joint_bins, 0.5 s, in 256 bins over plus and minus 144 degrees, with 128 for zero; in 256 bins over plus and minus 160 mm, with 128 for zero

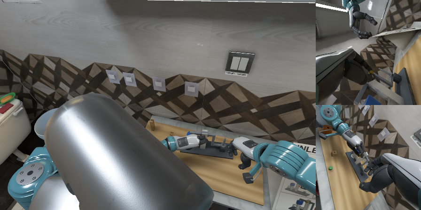R joints 78 78 -76 143 66 -60 35, 358 -221 222, 0 0 -100, 83 56 0, 34, tips 15 22 124, 24 72 126, 6 71 125. L joints 83 18 -126 103 125 47 -65, 447 -97 141, 59 -53 -61, -11 70 -71, 2, tips 15 -34 124, 16 -58 125, 7 -45 62. Torso joints 391. Base. Camera 7 -111 848, 62 29 -73, 33 -94 -9

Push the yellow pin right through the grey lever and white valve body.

128 128 128 128 128 128 128 91 128 128 128 128 128 128 128 128 128 128 128 128 126 127 126 130 0 130 128 128 128 128 128 128 128 128 128 128 128 128
